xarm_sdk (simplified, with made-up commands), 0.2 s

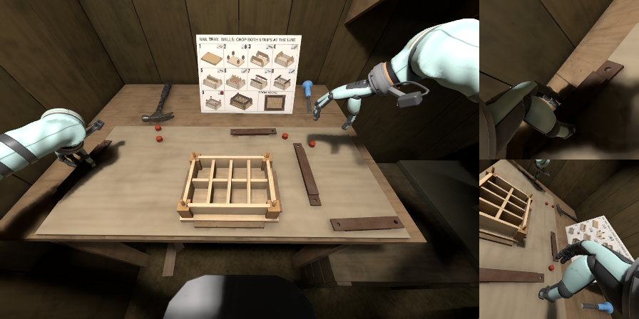R 515 -239 185, 0 0 -100, 57 82 0, 60, tips 13 3 105, 20 75 105, 6 75 105. L 488 523 24, 0 0 -100, -12 -99 0, 45, tips 13 -10 105, 17 -68 106, 3 -68 105. Base. Head 1 42. Camera 154 1 461, 63 1 -77, 1 -100 0
right.set_servo_cartesian([515.4, -238.7, 185.0, 179.9, -0.1, 145.0])
right.set_gripper_position(634)
right.move_thumb(13.0, 2.7, 104.5)
right.move_index(20.1, 75.3, 105.2)
right.move_middle(5.5, 75.5, 105.0)
left.set_servo_cartesian([487.6, 523.2, 23.9, 179.9, 0.0, -7.1])
left.set_gripper_position(478)
left.move_thumb(12.7, -10.4, 104.7)
left.move_index(17.5, -68.4, 105.6)
left.move_middle(3.5, -68.3, 105.4)
base.move(0.0, 0.0, 0.0)
head.move(0.5, 42.0)

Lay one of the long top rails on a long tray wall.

right.set_servo_cartesian([515.6, -238.5, 185.1, 179.8, -0.1, 145.0])
right.set_gripper_position(639)
right.move_thumb(13.1, 2.8, 104.5)
right.move_index(20.1, 74.9, 105.2)
right.move_middle(5.5, 75.0, 105.0)
left.set_servo_cartesian([487.7, 523.3, 23.3, 179.9, 0.0, -7.1])
left.set_gripper_position(378)
left.move_thumb(12.8, -15.4, 104.7)
left.move_index(17.5, -63.9, 105.6)
left.move_middle(3.5, -63.8, 105.4)
base.move(0.2, 0.0, 0.0)
head.move(0.6, 42.0)
